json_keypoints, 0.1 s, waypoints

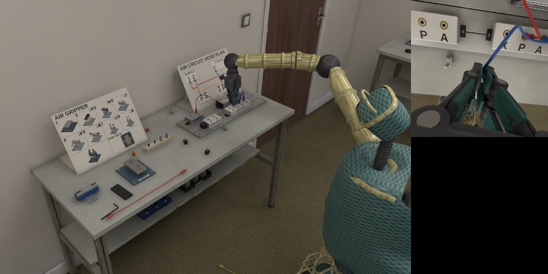R 876 -352 969, -8 0 -100, -36 -93 3, 5. Base. Camera -25 1299 2029, 45 -69 -57, -83 -55 0
{"arm": {"points": [885.5, -351.5, 1088.1, 880.1, -340.3, 968.1, 871.2, -363.1, 968.9]}, "base": [0.0, 0.0, 0.000]}

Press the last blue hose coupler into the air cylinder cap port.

{"arm": {"points": [878.9, -358.1, 1111.9, 903.7, -361.8, 994.1, 895.7, -380.2, 994.7]}, "base": [-0.2, 0.0, 0.001]}
